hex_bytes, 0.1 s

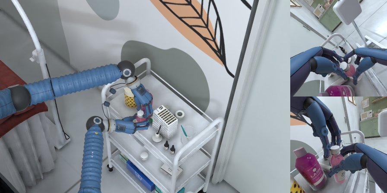R -8 1825 1276, 57 46 68, 80 -14 -58, 49, tips 14 12 145, 23 75 143, 7 77 143, -9 36 58. L -3 1763 1269, 1 100 0, -78 0 62, 24, tips 9 -19 145, 25 -66 144, 6 -50 139, -9 -36 58. Camera 2623, 1 79 61, 100 -1 0

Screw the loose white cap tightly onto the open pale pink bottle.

800800800800800800B4980080080080080080080080080080080080080080080080080080093381082D8007F27D97FF8047CA7FF800800800
